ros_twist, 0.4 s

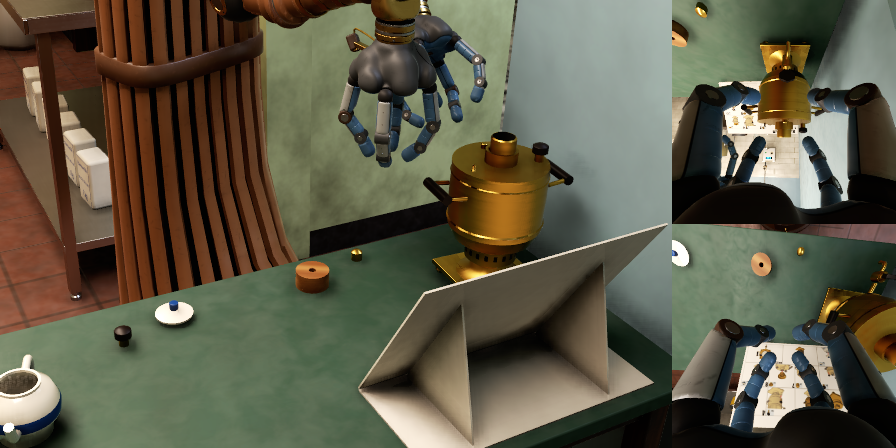R 606 -196 298, 0 0 -100, 88 47 0, 42, tips 0 -31 179, 30 0 179, 0 31 179, -31 1 178. L 527 80 268, 66 -32 -68, -14 84 -53, 95, tips 0 57 179, 57 0 178, 0 -57 179, -57 0 179. Base. Camera 1418 -1290 908, -56 67 -48, 76 65 3

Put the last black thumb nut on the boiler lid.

right_twist: {linear: {x: -0.099, y: -0.147, z: -0.063}, angular: {x: -0.01, y: -0.01, z: 0.39}}
right_gripper: {position: 0.042}
right_thumb: {thumb_x: 0.000, thumb_y: 0.000, thumb_z: 0.000}
right_index: {index_x: 0.000, index_y: 0.000, index_z: 0.000}
right_middle: {middle_x: 0.000, middle_y: 0.000, middle_z: 0.000}
right_ring: {ring_x: 0.000, ring_y: 0.000, ring_z: 0.000}
left_twist: {linear: {x: 0.000, y: -0.001, z: 0.000}, angular: {x: 0.00, y: 0.00, z: 0.00}}
left_gripper: {position: 0.095}
left_thumb: {thumb_x: 0.000, thumb_y: 0.000, thumb_z: 0.000}
left_index: {index_x: 0.000, index_y: 0.000, index_z: 0.000}
left_middle: {middle_x: 0.000, middle_y: 0.000, middle_z: 0.000}
left_ring: {ring_x: 0.000, ring_y: 0.000, ring_z: 0.000}
cmd_vel: {linear: {x: 0.000, y: 0.000}, angular: {z: 0.000}}
